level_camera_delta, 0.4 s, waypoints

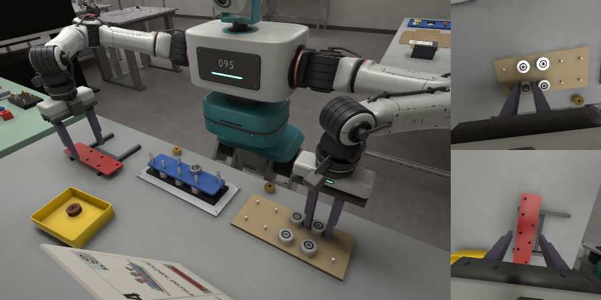R -429 436 626, 0 100 0, 55 0 83, 72. L 176 469 348, 1 100 1, -83 0 55, 31. Base. Camera 492, -3 60 80, 100 5 0

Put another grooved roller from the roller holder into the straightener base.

R500500500 L490440506500500500469 B500500500
